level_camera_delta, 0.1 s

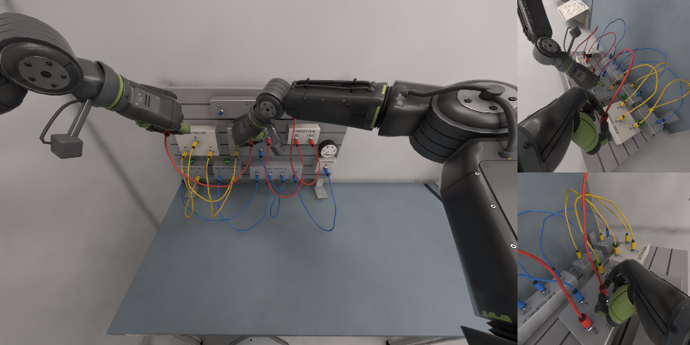R -24 299 504, 20 71 67, -96 29 -3, 3, tips 19 33 106, 18 57 107, 6 45 63, -11 43 56, -22 41 51. L -217 195 384, -29 69 66, -96 -20 -20, 3, tips 17 -33 107, 18 -58 108, 7 -45 64, -10 -43 57, -21 -41 52. Base. Head 0 40. Camera 1444, 0 65 76, 100 0 0

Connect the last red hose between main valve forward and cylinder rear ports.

R501500504500500500497t500514493i503487492m500500500r500500500l501500501 L500500501500500500497t500497499i500504498m500500500r500500500l500500500 B500500500
